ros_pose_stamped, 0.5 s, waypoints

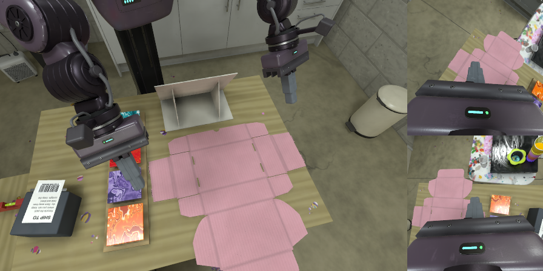R 717 -257 268, 61 0 -80, -16 -98 -12, 0. L 714 145 269, 60 0 -80, 17 -98 12, 0. Base. Camera 890 -218 668, -42 27 -86, 52 85 1
right_pose: {position: {x: 0.7168, y: -0.2568, z: 0.2679}, orientation: {x: -0.943, y: 0.095, z: -0.318, w: 0.030}}
right_gripper: {position: 0.0000}
left_pose: {position: {x: 0.7141, y: 0.1445, z: 0.2692}, orientation: {x: 0.943, y: 0.098, z: 0.317, w: 0.030}}
left_gripper: {position: 0.0000}
base: {forward: 0.0000, left: 0.0000, turn_left: 0.000}

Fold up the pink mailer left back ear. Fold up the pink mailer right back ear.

right_pose: {position: {x: 0.7370, y: -0.2616, z: 0.2679}, orientation: {x: -0.940, y: -0.001, z: -0.341, w: 0.000}}
right_gripper: {position: 0.0004}
left_pose: {position: {x: 0.7355, y: 0.1394, z: 0.2706}, orientation: {x: 0.939, y: 0.001, z: 0.344, w: 0.000}}
left_gripper: {position: 0.0002}
